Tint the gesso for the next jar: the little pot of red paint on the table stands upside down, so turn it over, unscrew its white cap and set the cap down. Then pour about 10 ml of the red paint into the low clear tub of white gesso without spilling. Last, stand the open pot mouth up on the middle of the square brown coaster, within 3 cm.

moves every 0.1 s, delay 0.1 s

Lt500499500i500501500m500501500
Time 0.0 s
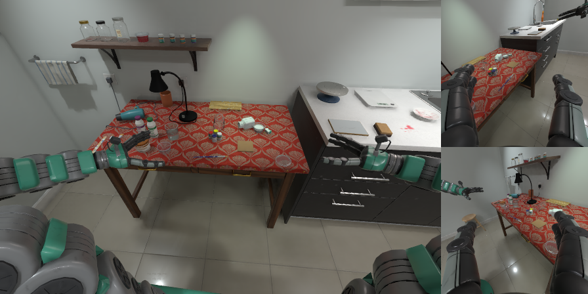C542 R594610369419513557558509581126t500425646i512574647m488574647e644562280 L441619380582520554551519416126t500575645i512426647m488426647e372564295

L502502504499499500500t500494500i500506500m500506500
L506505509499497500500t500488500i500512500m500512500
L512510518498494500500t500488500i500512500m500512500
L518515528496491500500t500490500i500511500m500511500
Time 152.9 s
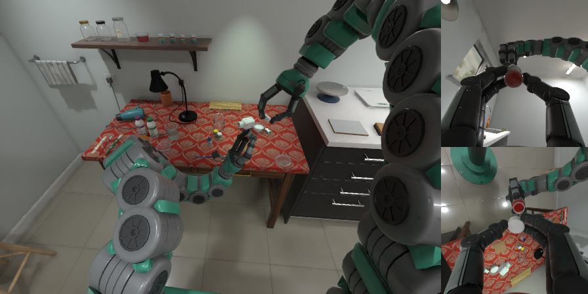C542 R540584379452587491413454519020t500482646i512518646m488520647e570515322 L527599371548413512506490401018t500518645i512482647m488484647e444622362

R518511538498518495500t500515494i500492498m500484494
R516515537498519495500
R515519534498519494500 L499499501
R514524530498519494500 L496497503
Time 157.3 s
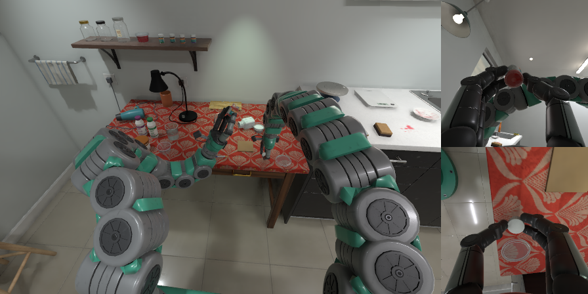C542 R560675427500599511502489599020t500482646i512517646m488520647e558571366 L512587385548413516516491402018t500518645i512482647m488484647e430610361

hold
hold
hold
R500507501
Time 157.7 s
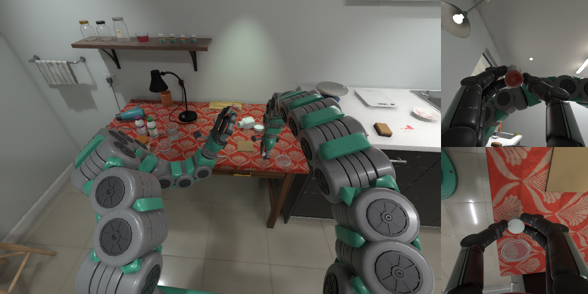C542 R560675427500599511502489599020t500482646i512517646m488520647e558571366 L512587385548413516516491402018t500518645i512482647m488484647e430610361

R500514502
R500516502e503515503
R500514501
R500512500500500500500t500511496
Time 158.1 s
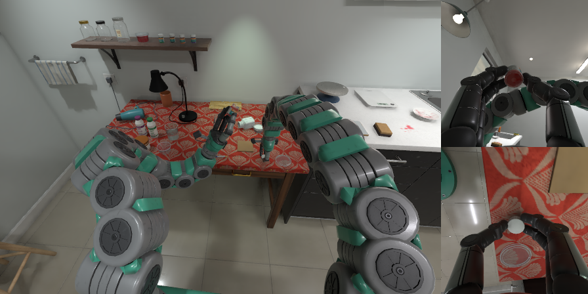C542 R560680428500599510502490599020t500482646i512517646m488520647e558575368 L512587385548413516516491402018t500519645i512482647m488484647e430610361

R500509500t500510496m500488496
R500505500
Rt500511496i500494498m500486495 L500500500
Rt500513496i500493498m500485495
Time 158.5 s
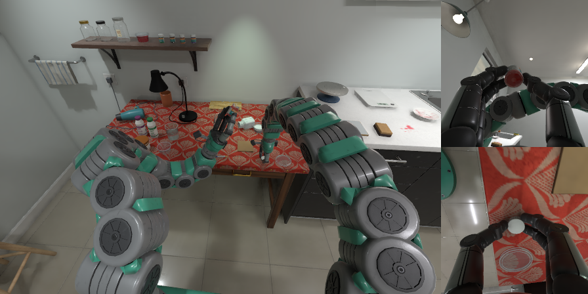C542 R560682428500599510502490599020t500482645i512518646m488520647e559577368 L512587385548413516516491402018t500518645i512482647m488484647e430610361

Rt500514495i500492497m500484494
hold
hold
hold
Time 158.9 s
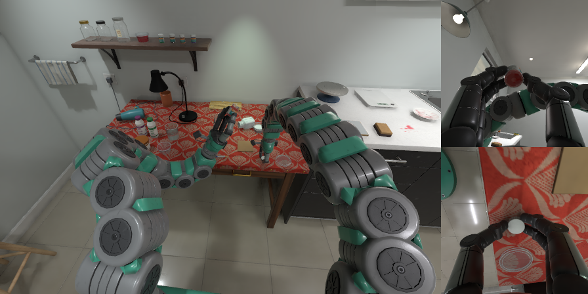C542 R560682428500599510502490599019t500482645i512517646m488520647e559577368 L512587385548413516516491402018t500519645i512482647m488484647e430610361

hold
hold
hold
hold
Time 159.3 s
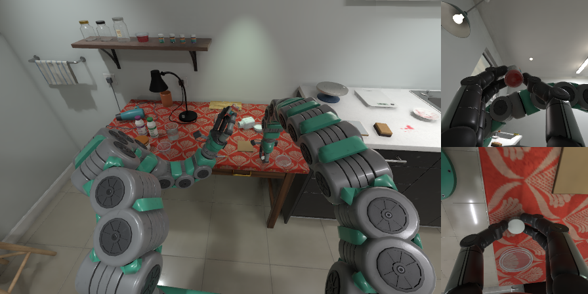C542 R560682428500599510502490599019t500482645i512517646m488520647e559577368 L512587385548413516516491402018t500518645i512482647m488484647e430610361

hold
hold
hold
hold
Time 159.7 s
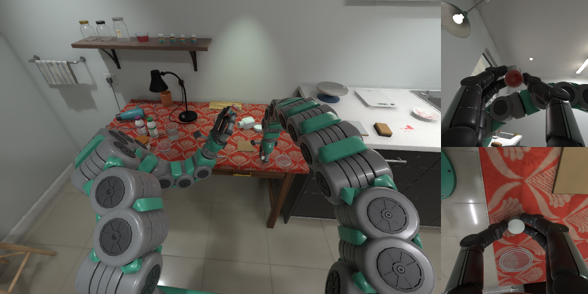C542 R560682428500599510502490599019t500482645i512517646m488520647e559577368 L512587385548413516516491402018t500518645i512482647m488484647e430610361

hold
hold
hold
hold
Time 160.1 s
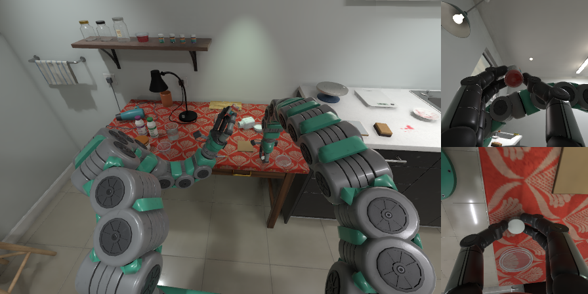C542 R560682428500599510502490599019t500482645i512517646m488520647e559577368 L512587385548413516516491402018t500518645i512482647m488484647e430610361

hold
hold
hold
hold
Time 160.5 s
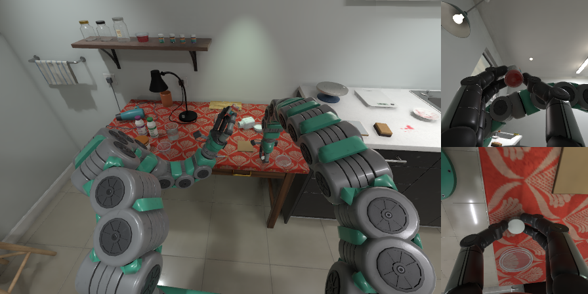C542 R560682428500599510502490599019t500482645i512517646m488520647e559577368 L512587385548413516516491402018t500518645i512482647m488484647e430610361

hold
Rt500513496
R500502500t500506498i500496499m500492498
R500501500t500499500i500501500m500500501
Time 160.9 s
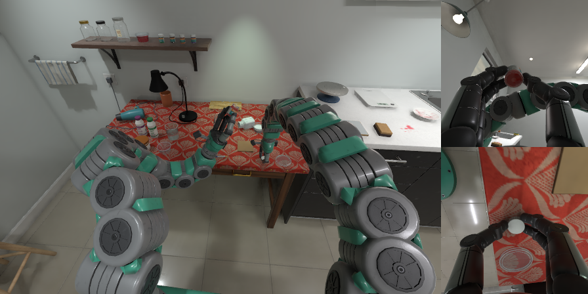C542 R560682428500599510502490599019t500482645i512517646m488520647e559577368 L512587385548413516516491402018t500519645i512482647m488484647e430610361

Rm500501500
R500501499t500498500i500502500m500501500
Rt500497500i500502500m500502499
R500499499t500496500i500503500m500503499
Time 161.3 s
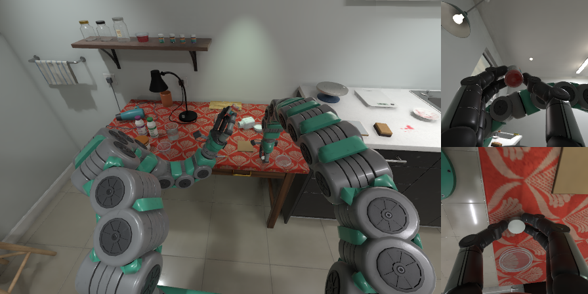C542 R560682428500599510502490599023t500481645i512519646m488523647e559577368 L512587385548413516516491402018t500518645i512482647m488484647e430610361

R500493499t500488501i500510500m500509499
R500484498t500486500i500512500m500510499
R501473495500503503500t500490500m500507500
R502465490501506505500i500505500m500503500
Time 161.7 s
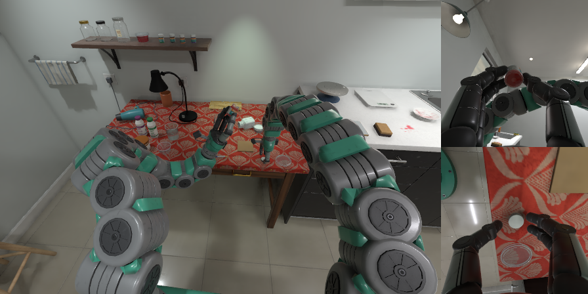C542 R560678427500599511502489599044t500469645i512529646m488531646e558575367 L511587385548413516516491402018t500519645i512482647m488484647e430610361

R503463486502510508500
R503465481502514511500
R503466479502515513500
R503466478502515513500
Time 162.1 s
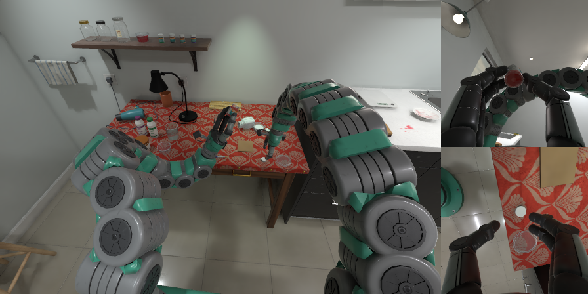C542 R561663420488598515520487597048t500467645i512532646m488532646e560560359 L512587385548413515516491402018t500519645i512482647m488484647e430610361

R503465480502515513500
R503466479502515513500
R501466478502515513500
R498465478502515513500
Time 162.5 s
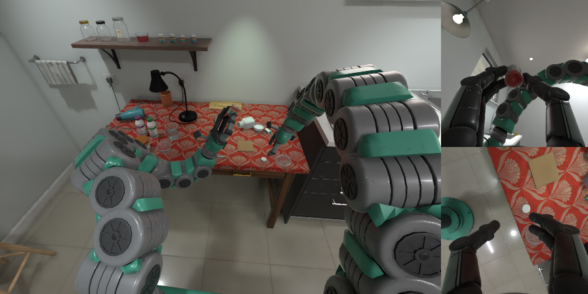C542 R561649412474594524542488590048t500467645i512532646m488532646e568546347 L511587385548413515516491402018t500519645i512482647m488484647e430610361

R496464477501515513500
R494463477502515513500
R492463477502515513500
R490462476502515514500
